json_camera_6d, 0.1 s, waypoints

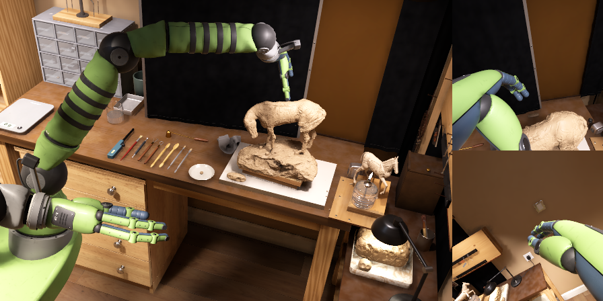R -181 112 924, 66 1 75, 71 33 -62, 23, tips 31 103 118, 25 139 133, 5 144 139. L 191 -203 1498, 31 75 59, -11 64 -76, 118, tips 15 28 141, 23 -110 144, 6 -110 144. Camera 1895, 5 -80 -59
{"right": {"position": [-0.181, 0.112, 0.924], "rotation": [0.255, -0.944, -0.209, 0.710, 0.330, -0.622], "gripper": 0.023, "thumb": [0.031, 0.103, 0.118], "index": [0.025, 0.139, 0.133], "middle": [0.005, 0.144, 0.139]}, "left": {"position": [0.191, -0.203, 1.498], "rotation": [0.943, -0.170, -0.286, -0.114, 0.643, -0.757], "gripper": 0.118, "thumb": [0.015, 0.028, 0.141], "index": [0.023, -0.110, 0.144], "middle": [0.006, -0.110, 0.144]}}

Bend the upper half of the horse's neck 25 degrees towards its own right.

{"right": {"position": [-0.181, 0.112, 0.924], "rotation": [0.253, -0.944, -0.210, 0.711, 0.329, -0.622], "gripper": 0.024, "thumb": [0.031, 0.102, 0.118], "index": [0.025, 0.139, 0.132], "middle": [0.005, 0.144, 0.139]}, "left": {"position": [0.215, -0.209, 1.496], "rotation": [0.939, -0.207, -0.276, -0.039, 0.731, -0.681], "gripper": 0.118, "thumb": [0.015, 0.027, 0.141], "index": [0.023, -0.110, 0.144], "middle": [0.006, -0.110, 0.144]}}
